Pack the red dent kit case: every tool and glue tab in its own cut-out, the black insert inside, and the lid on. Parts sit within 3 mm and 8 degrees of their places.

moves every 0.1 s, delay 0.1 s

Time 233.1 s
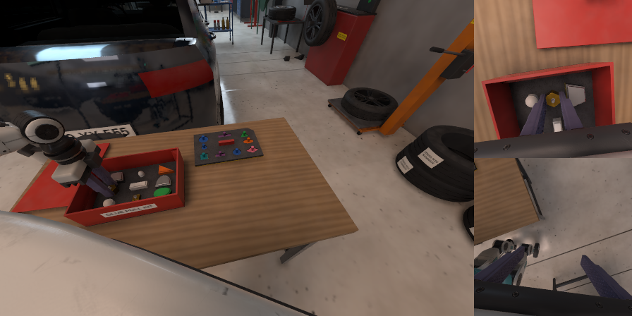C549 R607550262500600500596500470128e622503191 L390623316500600500478500598029e361540249 E517549

L501504500
L501508500500500500515
L500505500500500500505
L499501500
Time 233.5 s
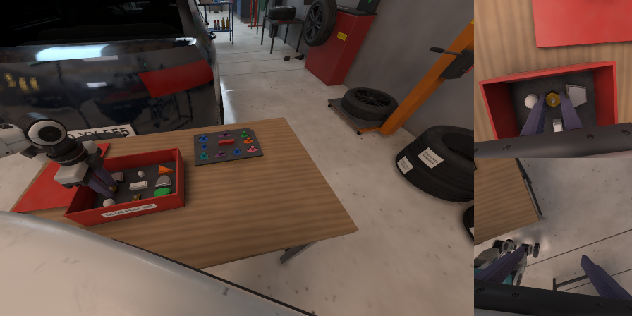C549 R607550262500600500596500470128e622503191 L390625316500600500478500598029e361539249 E517549

hold
hold
hold
hold
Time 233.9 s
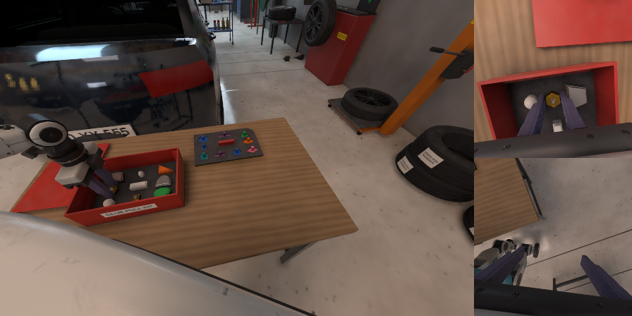C549 R607550262500600500596500470128e622503191 L390626316500600500478500598034e361539249 E517549

hold
L500485500
L503471501
L515466508
L528469517
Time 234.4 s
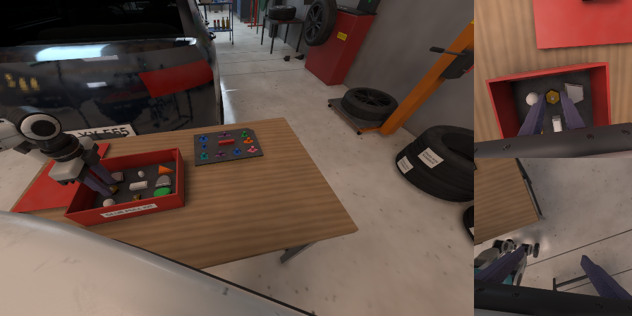C549 R607550262500600500596500470128e622503191 L390619316500600500478500598034e361539248 E517549

L539477524
L544484526500501500506
L545489527
L545493528
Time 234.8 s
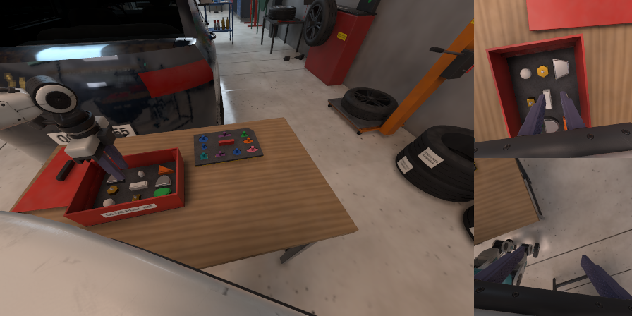C549 R607550262500600500596500470128e622503191 L406608325500600500479500598034e364537263 E517549

L546495528e524490546
L546496528e527490545
L546497528e530491542
L546500527e533491539
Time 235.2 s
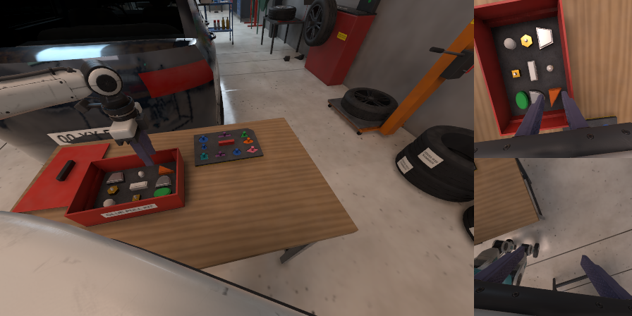C549 R607551262500600500596500470128e622503191 L426606338499600500479500598040e374533284 E517549

L546500528e536494537
L546500529e538498534
L546502528e542498532
L546503528
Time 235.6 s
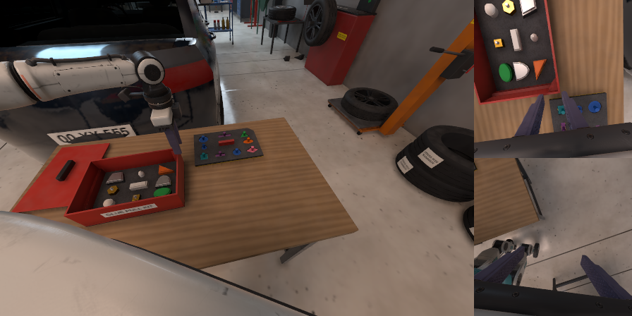C549 R607550262500600500596500470128e622503191 L446606350499600500479500598040e390531301 E517549

L545505528501501500500
L545506527
L545508528
L545510528
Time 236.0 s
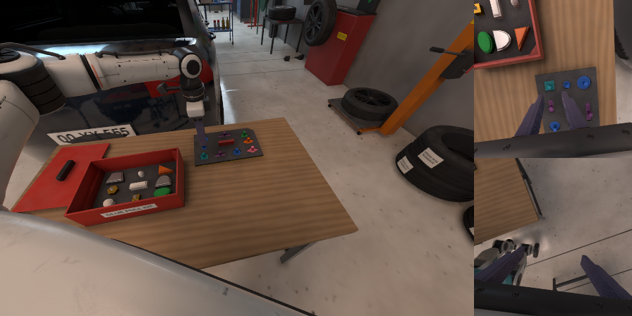C549 R607550262500600500596500470128e622503191 L467608362499600499480500598040e411531313 E517549

L543514527501501499500
L539518525
L527519518
L515518511
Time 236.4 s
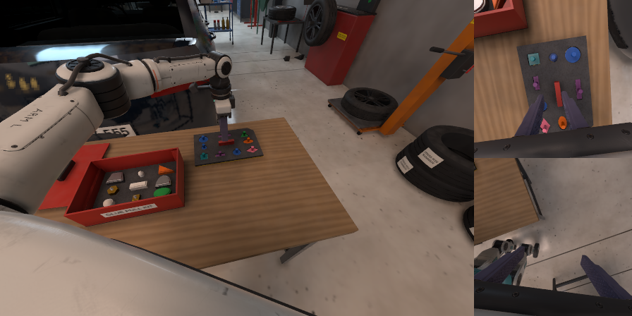C549 R607550262500600500596500470128e622503191 L486614373500600499480501598040e437537318 E517549

L506513507
L503507503
hold
L500501501
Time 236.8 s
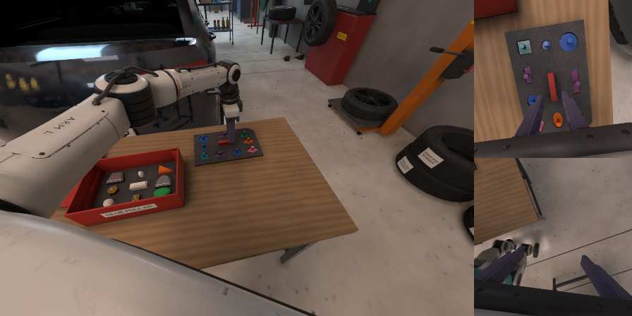C549 R607550262500600500596500470128e622503191 L490619376500600500481500598040e446541317 E517549

hold
hold
hold
L493508498
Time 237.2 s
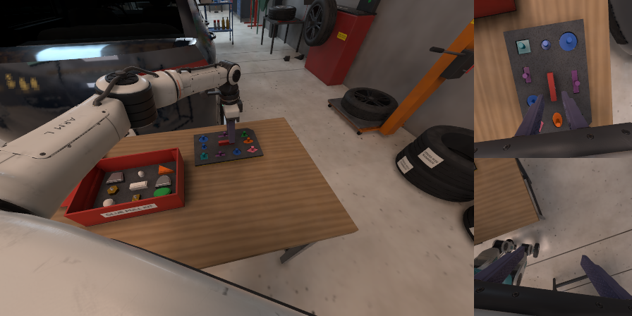C549 R607550262500600500596500470128e622503191 L490619377500600500481500598040e446541317 E517549

L486517497e484504501
L486519498e488505501
L492514500
L497507500
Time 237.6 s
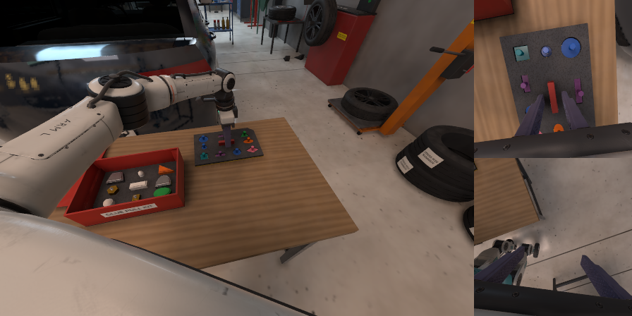C549 R607550262500600500596500470128e622503191 L486626376500600500481500598040e441543317 E517549

L499502500
hold
L500500500500500500460
hold
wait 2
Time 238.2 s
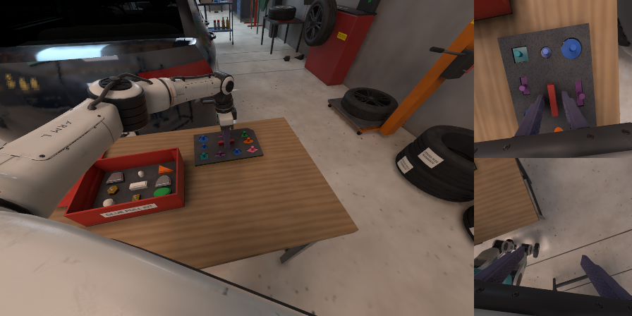C549 R607550262500600500596500470128e622503191 L485627376500600500481500598040e441544317 E517549

hold
hold
hold
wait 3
L500485500
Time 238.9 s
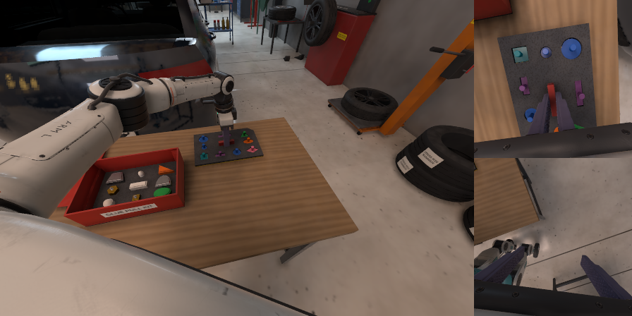C549 R607550262500600500596500470128e622503191 L485627376500600500481500598014e441544317 E517549

L500468500
L500452500
L497448497
L483457489e470473498
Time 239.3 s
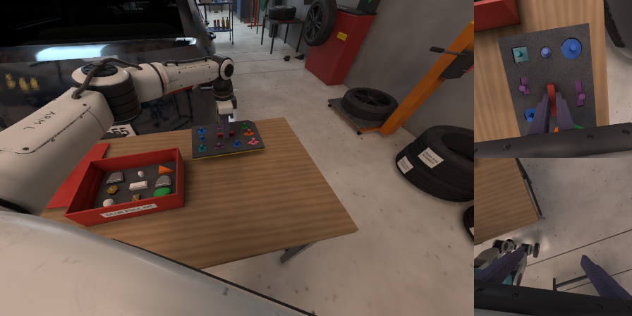C549 R607550262500600500596500470128e622503191 L485612376500600500481500598014e438538318 E517549

L466471480500499500500
L456483474
L453489472
L453493472
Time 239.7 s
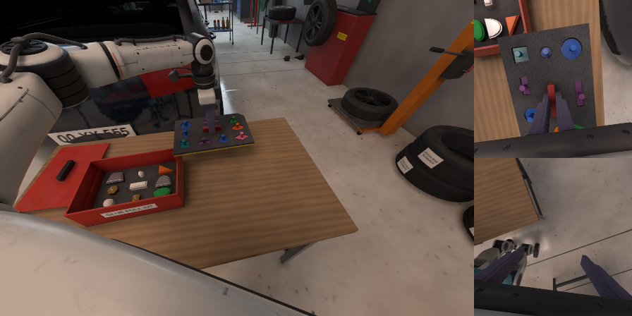C549 R607550262500600500596500470128e622503191 L470601367500600501480499598014e419529315 E517549

L453495472
L452497472e453498474
L452498472e456498471
L453499471
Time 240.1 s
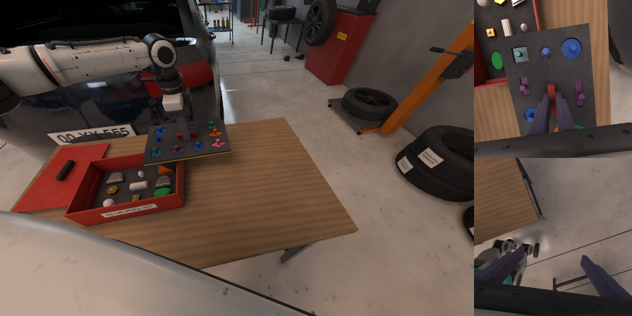C549 R607550262500600500596500470128e622503191 L449599355500600501480499598014e396528305 E517549

L453500471
L453501472499499500500
L456503474
L467505480
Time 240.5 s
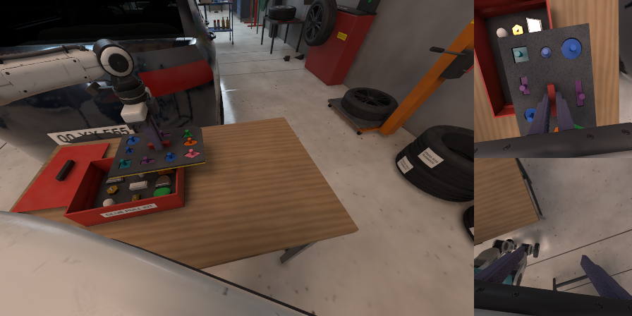C549 R607550262500600500596500470128e622503191 L429599343501600501479499598014e378530290 E517549

L478505487
L487504492
L493502496
hold
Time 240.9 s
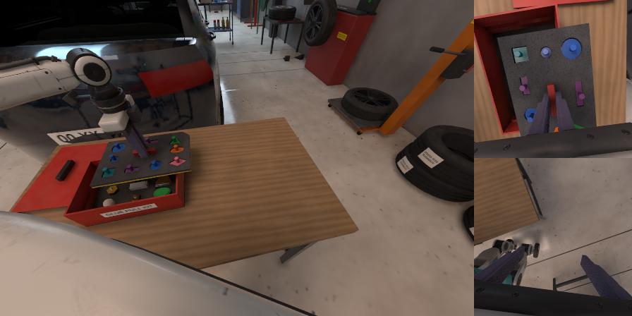C549 R607550262500600500596500470128e622503191 L420601337500600500479500598014e371533280 E517549

hold
hold
L500499499
hold
hold
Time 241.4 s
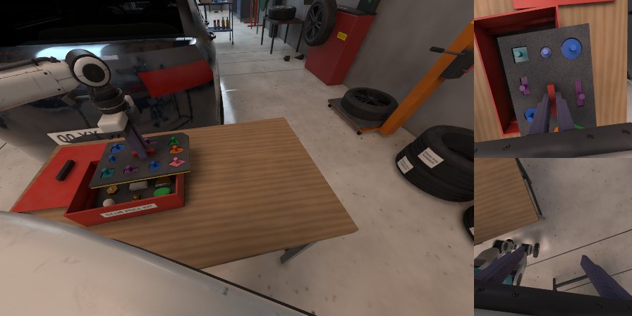C549 R607550262500600500596500470128e622503191 L420602337500600500479500598014e371533279 E517549

hold
L494500489
L489501478
L486501474500499500500
L486501475
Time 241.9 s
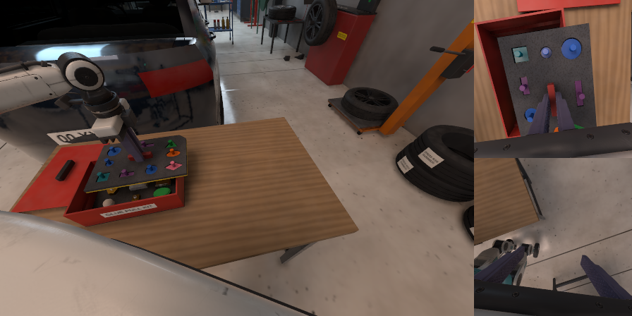C549 R607550262500600500596500470128e622503191 L417602332500600501479500598014e368534275 E517549

L487501475
L488501476
L492502485
L497502495
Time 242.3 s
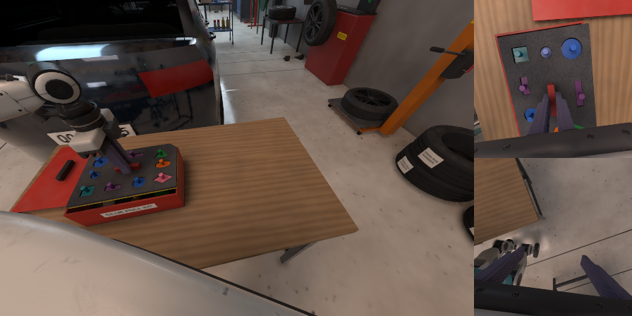C549 R607550262500600500596500470128e622503191 L411603322500600501478499598014e363537263 E517549

L500502500
L501503500
L500504500
L500505500
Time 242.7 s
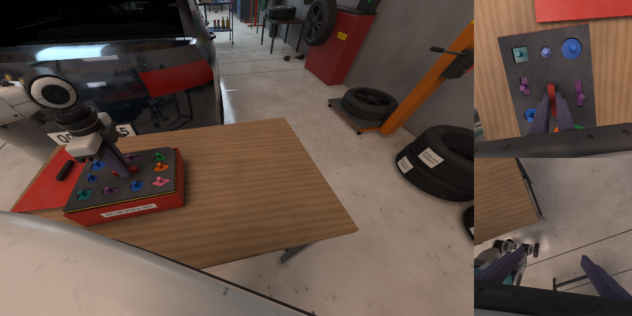C549 R607550262500600500596500470128e622503191 L410604320500600500478500598014e363537262 E517549

hold
hold
hold
hold
L500506500
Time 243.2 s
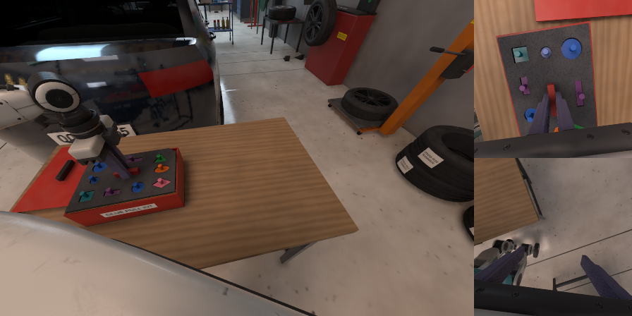C549 R607550262500600500596500470128e622503191 L410606320500600500478500598014e363537262 E517549

L500513500
L500515500
L500515500
L500512500
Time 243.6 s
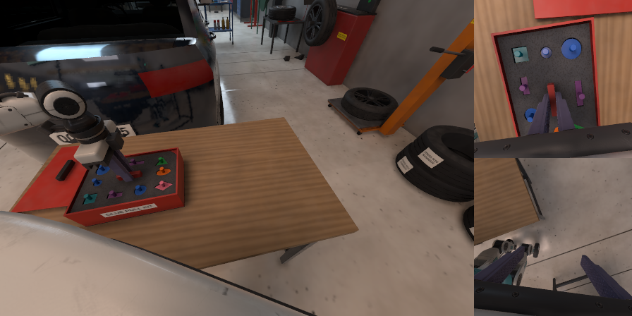C549 R607550262500600500596500470128e622503191 L410611320500600500478500598014e363537262 E517549

L500509500500500500516
L500505500
hold
hold
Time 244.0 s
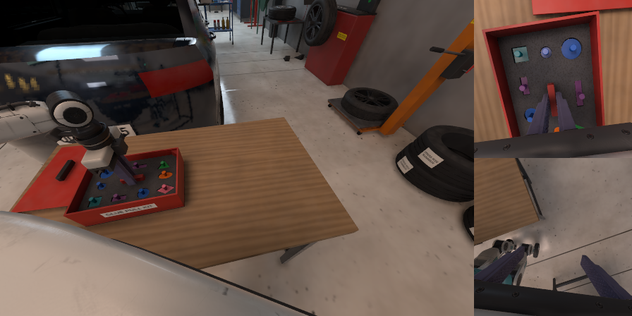C549 R607550262500600500596500470128e622503191 L410615321500600500478500598026e363537263 E517549

hold
hold
L499492500500505500500
L497483500500510500500
L493479501500514500500
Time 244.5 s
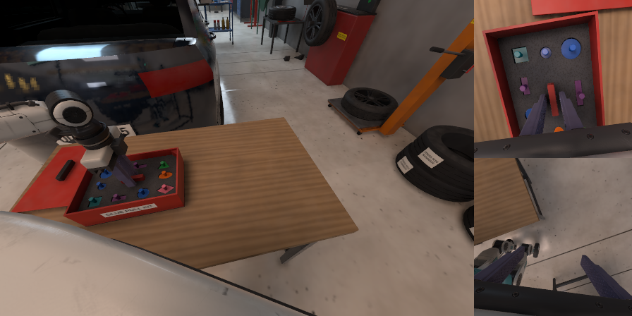C549 R607550262500600500596500470128e622503191 L410614320500600500481500598030e363537262 E517549

L488480501500516500500
L482483502500517500500
L477486503500518500515
L472489504500518500500e498505489
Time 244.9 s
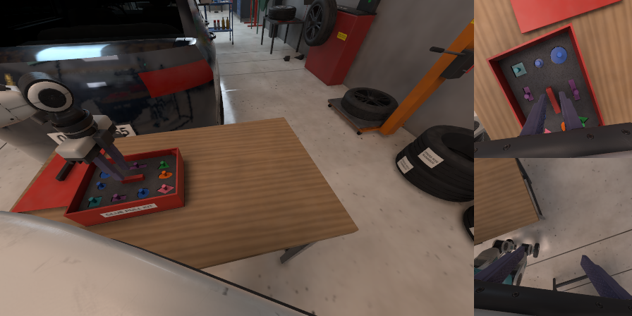C549 R607550262500600500596500470128e622503191 L405605321500600500505500600030e362538259 E517549

L468492505500517501500e499505490
L465496505500517501500e498504489
L463499505500518501500e499503492
L461502505500518501500
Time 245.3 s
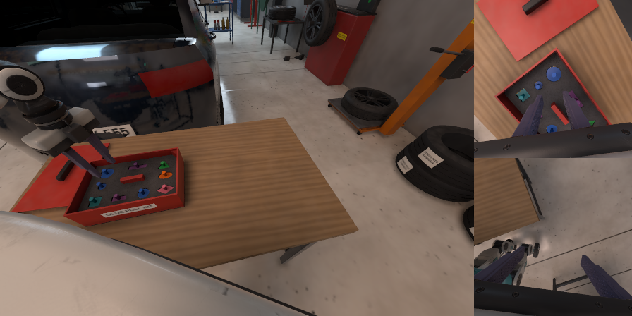C549 R607550262500600500596500470128e622503191 L391602323500600501531499595045e361540254 E517549

L459503506500518500500
L458505506500518500500
L458507506500518501500
L458509506501518501500
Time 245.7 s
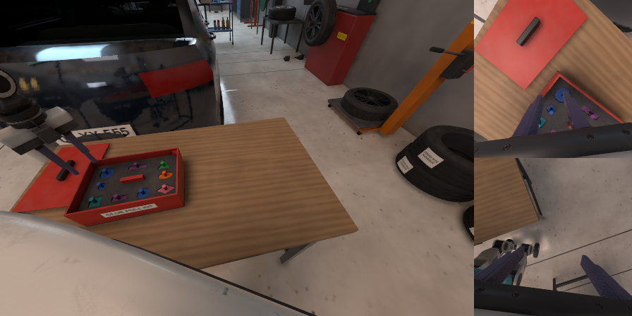C549 R607550262500600500596500470128e622503191 L374603325501600500556499583045e361540251 E517549

L459510506501518501500
L460511505500518501500
L462512506500518501500
L465513505500518501500
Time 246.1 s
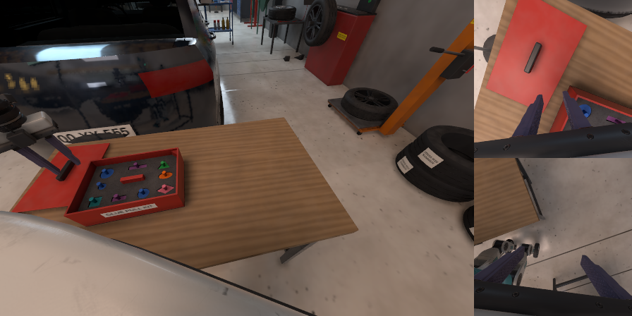C549 R607550262500600500596500470128e622503191 L355607328501600500576499565045e361539253 E517549

L468513505501518502500
L472514504501518501500
L476514504500518501500
L481513503500517501500
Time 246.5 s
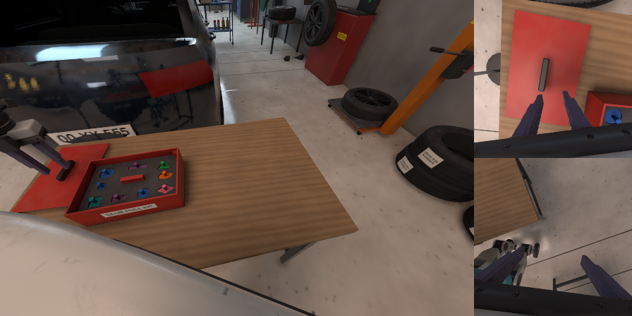C549 R607550262500600500596500470128e622503191 L341613330501600500591499542045e362538258 E517549

L486512502501516501500
L492510502501514501500
L496507501500511501500
L498504500500506500500
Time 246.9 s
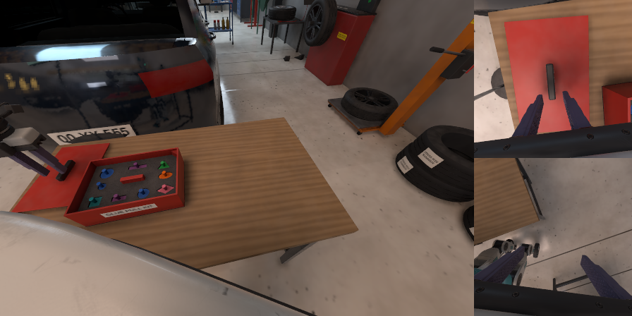C549 R607550262500600500596500470128e622503191 L335619331500600501598500519045e363538262 E517549

L500501500
hold
hold
hold
L499508510
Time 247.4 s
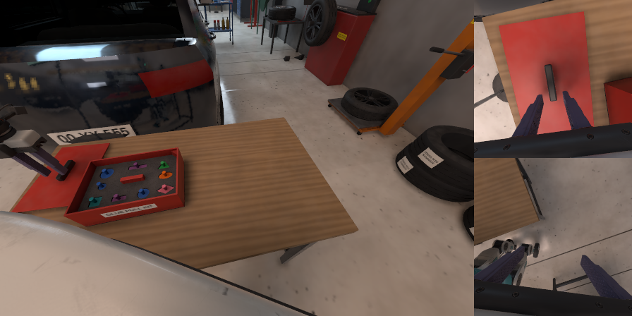C549 R607550262500600500596500470128e622503191 L334620331500600501599500513045e363538263 E517549

L498516519
L498518518499499501500
L498514511
L499507505
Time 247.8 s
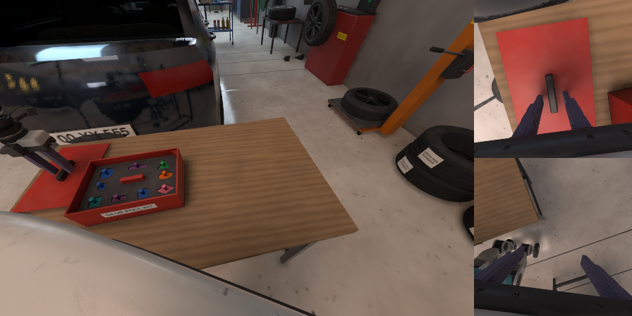C549 R607550262500600500596500470128e622503191 L334625337500600500599500514045e367538272 E517549

L499502501
hold
L500500500501500500460
L500500500501500500460
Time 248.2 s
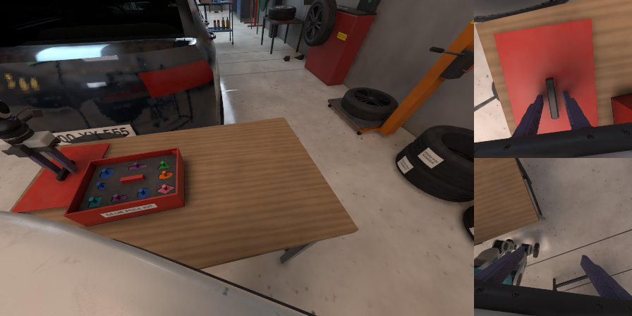C549 R607550262500600500596500470128e622503191 L334627338500600500599500514045e368538275 E517549

L500500500500500500460
hold
hold
L500500500500500500477
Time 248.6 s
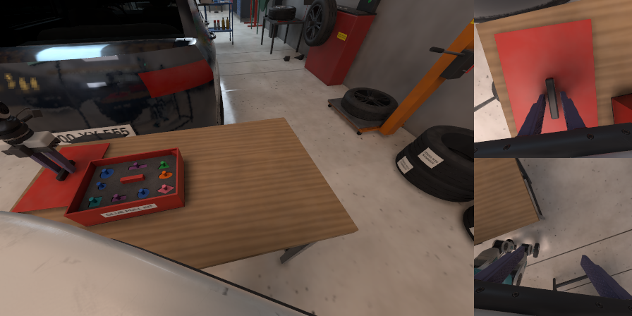C549 R607550262500600500596500470128e622503191 L334627338500600500599500514023e368538274 E517549

hold
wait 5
L500486500500502500500
L501471500500505500500
L506460500500511500500
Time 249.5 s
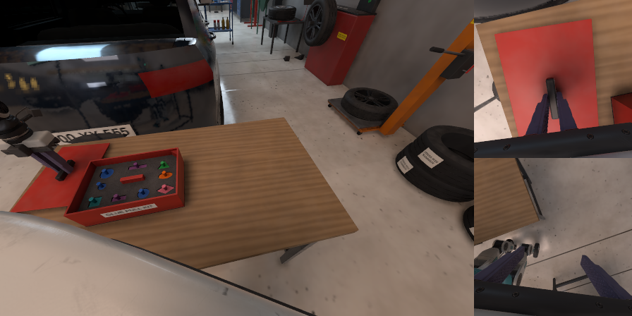C549 R607550262500600500596500470128e622503191 L334625338500600500599500513018e368538273 E517549

L511454499500515500500
L517454499500517500500
L523457499500518499500
L529461498500518499500
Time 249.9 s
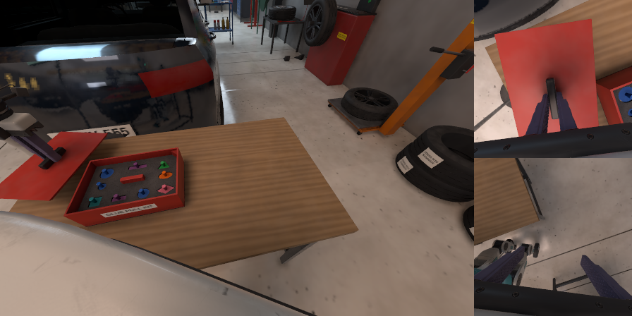C549 R607550262500600500596500470128e622503191 L338606338499600500600501492018e365536267 E517549

L533464498500518500500
L537468498500518500500
L541471498500518499500
L544476498500518499500
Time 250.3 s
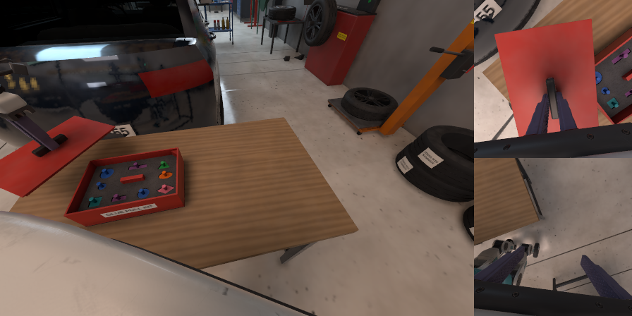C549 R607550262500600500596500470128e622503191 L352591337499600500594501465018e364536263 E517549

L545480498500518499500
L546484498500518499500
L546488498499518499500
L545494498499518499500
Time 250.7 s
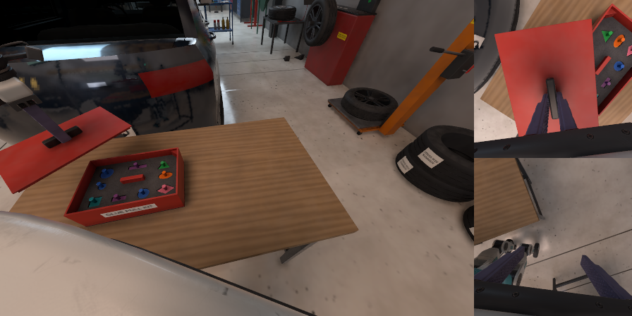C549 R607550262500600500596500470128e622503191 L371582336499600501581501441018e364536263 E517549

L544499498500518499500
L540505498500518499500
L537509498500518499500
L533515499500518500500
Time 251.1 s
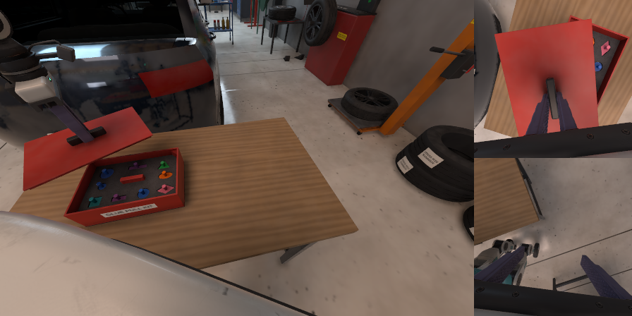C549 R607550262500600500596500470128e622503191 L390581335500600501561501421018e365535267 E517549

L529521499500518500500
L523527499499518499500
L516531498499517499500
L509527499500513500500
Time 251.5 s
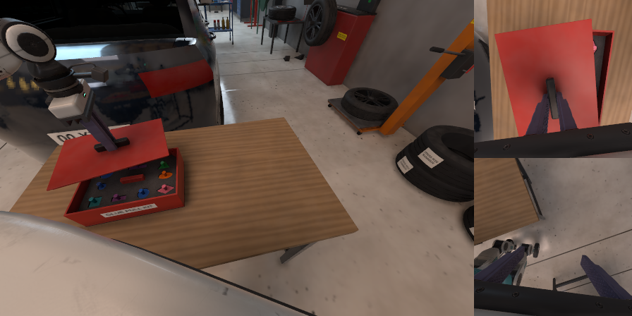C549 R607550262500600500596500470128e622503191 L402591334500600500537500407018e366535269 E517549

L504521500501509500500
L502512500501505500500
L500506499500503500500
L500502500
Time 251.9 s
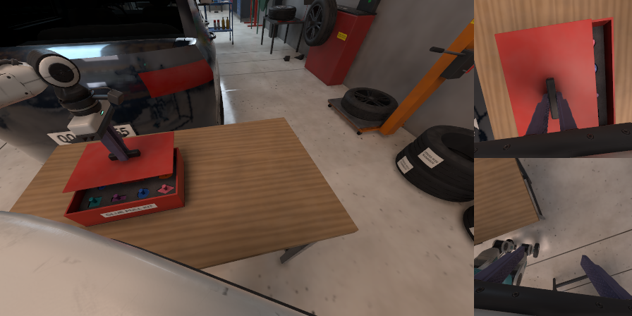C549 R607550262500600500596500470128e622503191 L405601334500600501522501403018e366536269 E517549

hold
hold
hold
hold
L504499491
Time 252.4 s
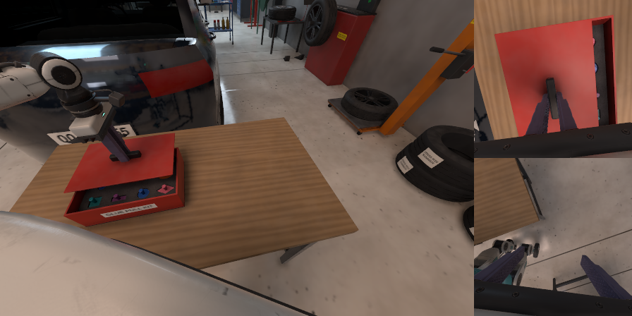C549 R607550262500600500596500470128e622503191 L405602334500600501521500402018e366536270 E517549

L508500482
L509501478500499500500
L509501478
L508501479
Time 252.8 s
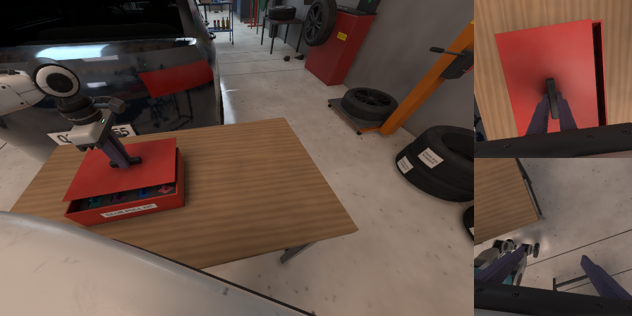C549 R607550262500600500596500470128e622503191 L408602327500600501522501402018e364536266 E517549

L508501481
L505500488
L502500496
L500501499
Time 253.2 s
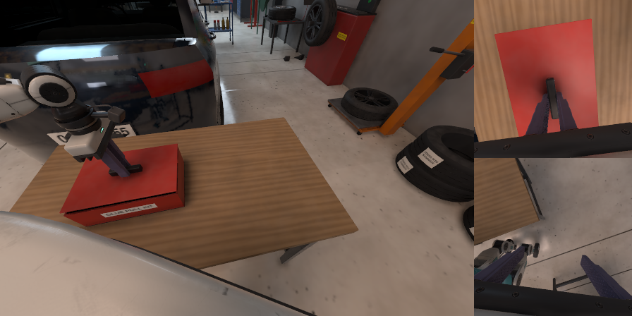C549 R607550262500600500596500470128e622503191 L411603320500600501522501402018e363536262 E517549

L500502500
L500503500
L500505500
L500505500
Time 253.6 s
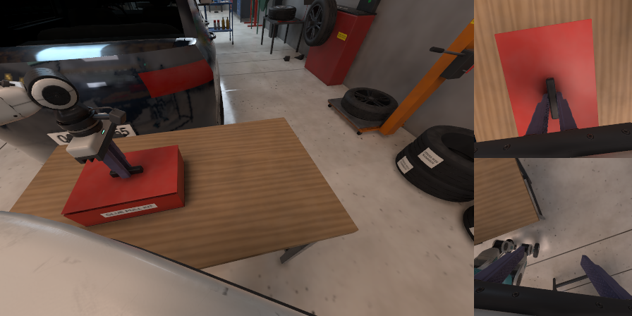C549 R607550262500600500596500470128e622503191 L411605320500600500522500402018e363536262 E517549

L500503500
L500502500
hold
hold
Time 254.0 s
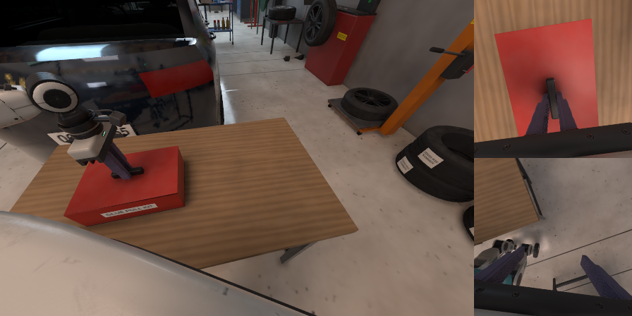C549 R607550262500600500596500470128e622503191 L411606320502600501522500402018e363536261 E517549

L501502500500500501516
hold
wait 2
L500501500
hold
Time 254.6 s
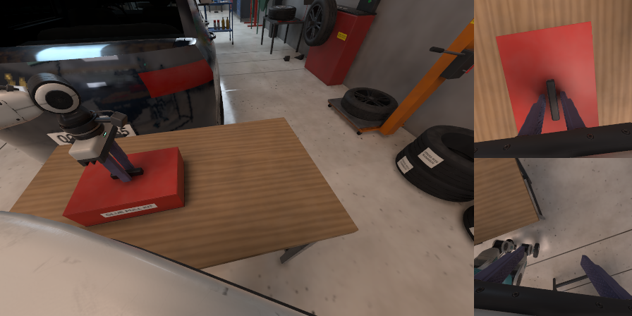C549 R607550262500600500596500470128e622503191 L411607320501600501522500402034e363536261 E517549

L499497500
L499485498
L498471494500500500526
L497459488
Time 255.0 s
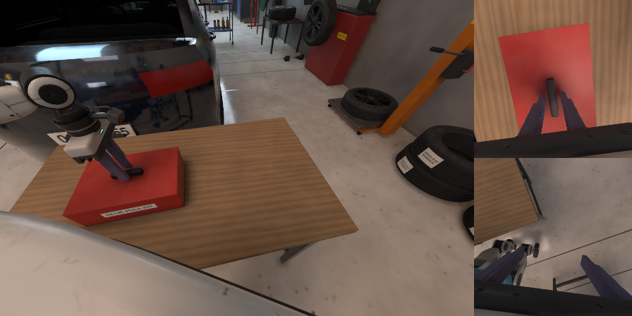C549 R607550262500600500596500470128e622503191 L410602319501600501522501402034e363536261 E517549

L495455483
L495462482
L496473485
L497486492
